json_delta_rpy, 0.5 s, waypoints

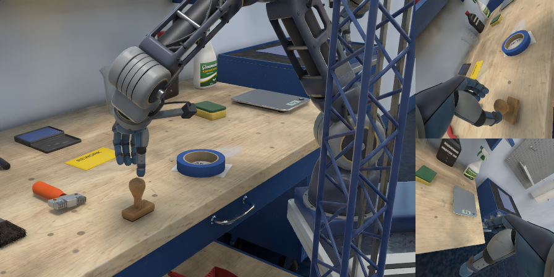R 575 18 239, 0 0 -100, 100 0 0, 81, tips 13 -10 103, 18 89 104, 3 90 105, -11 90 102. L 141 565 104, 0 0 -100, -97 -26 0, 43, tips 13 -11 105, 17 -67 105, 4 -67 105, -11 -68 102. Camera -725 538 469, 93 -11 -34, -12 -99 0

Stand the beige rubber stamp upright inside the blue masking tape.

{"right": {"position": {"x": 0.1, "y": -0.3, "z": -0.1}}, "left": {"position": {"x": 0.1, "y": 0.0, "z": -40.0}, "grip": 0.37, "thumb": {"thumb_x": -0.3, "thumb_y": -7.2, "thumb_z": -0.2}, "index": {"index_x": 0.0, "index_y": 6.6, "index_z": 0.0}, "middle": {"middle_x": 0.0, "middle_y": 6.7, "middle_z": 0.0}, "ring": {"ring_x": 0.0, "ring_y": 8.6, "ring_z": 0.1}}}
